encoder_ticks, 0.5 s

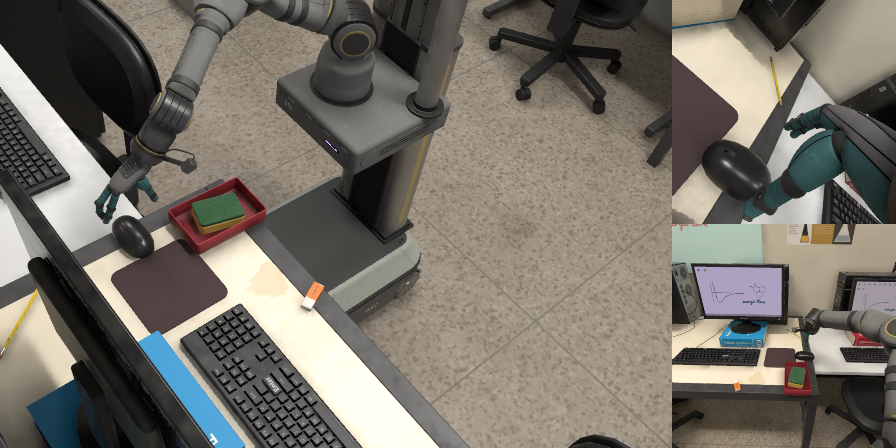R joints 30 60 62 78 -84 47 56, 647 66 98, 0 0 -100, 100 -8 0, 81, tips 13 -11 103, 18 89 104, 4 89 105. Torso joints 480. Camera 1035 928 1218, -48 -42 -77, -76 64 12
2391,2730,2755,2940,1089,2582,2680,81,13,-11,103,18,89,104,4,89,105,480

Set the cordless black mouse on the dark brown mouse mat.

2354,2792,2676,2937,1015,2506,2745,81,13,-11,104,18,89,104,4,89,105,480
